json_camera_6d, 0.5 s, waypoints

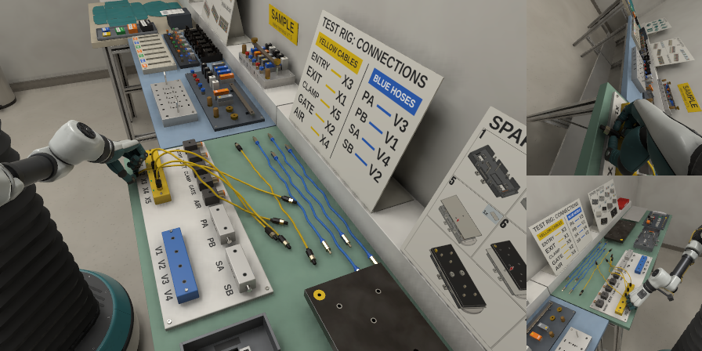R -328 3 960, 41 69 60, -5 -64 77, 2, tips 18 34 107, 18 59 108, 7 43 74, -10 40 66, -21 39 59. Base. Camera 1480, 0 -77 -64
{"arm": {"position": [-0.328, 0.003, 0.960], "rotation": [-0.910, 0.344, 0.232, -0.045, -0.637, 0.769], "gripper": 0.002, "thumb": [0.018, 0.034, 0.107], "index": [0.018, 0.059, 0.108], "middle": [0.007, 0.043, 0.074], "ring": [-0.010, 0.040, 0.066], "little": [-0.021, 0.039, 0.059]}, "base": [0.000, 0.000, 0.000]}

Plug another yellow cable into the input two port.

{"arm": {"position": [-0.330, -0.002, 0.956], "rotation": [-0.905, 0.352, 0.239, -0.045, -0.637, 0.770], "gripper": 0.000, "thumb": [0.020, 0.056, 0.093], "index": [0.022, 0.038, 0.094], "middle": [0.007, 0.043, 0.069], "ring": [-0.010, 0.040, 0.060], "little": [-0.020, 0.040, 0.055]}, "base": [0.000, 0.000, 0.000]}
